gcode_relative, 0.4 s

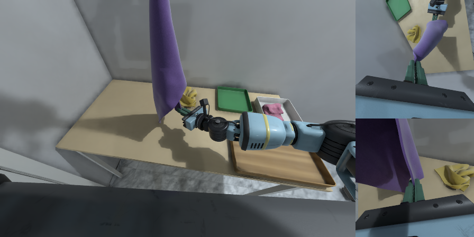R 561 12 137, 67 70 -26, 72 -69 0, 3. L 563 75 584, 42 -8 -90, -61 71 -35, 4. Base. Head 3 52. Camera 173 4 560, 62 3 -78, 5 -100 0

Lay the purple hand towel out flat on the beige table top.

T1 G91 G1 X0.2 Y-2.1 Z1.3 A0.2 B0.1 C0.8 S0.4
T2 G91 G1 X1.1 Y0.6 Z0.8 A0.0 B0.0 C-0.5 S5.7
